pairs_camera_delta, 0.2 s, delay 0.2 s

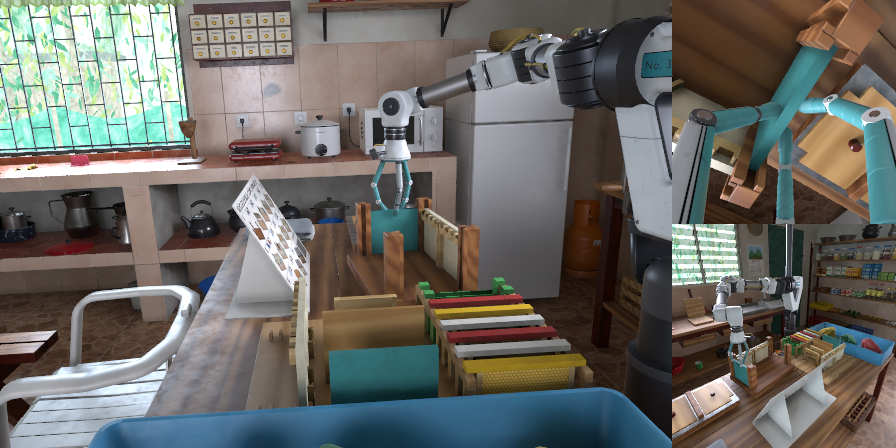R 165 -37 1416, 2 96 28, -17 -27 95, 22, tips 0 -9 201, 18 13 200, -18 12 200. Base. Camera 496, -4 -96 -26

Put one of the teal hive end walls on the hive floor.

position x=-1 y=-22 z=-4 rotation rx=+0.0 ry=+0.0 rz=-0.1 grip=+6 thumb thumb_x=+0 thumb_y=-2 thumb_z=+0 index index_x=+4 index_y=+1 index_z=+0 middle middle_x=-4 middle_y=+1 middle_z=+0 | base forward=+0 left=+0 turn_left=+0.0
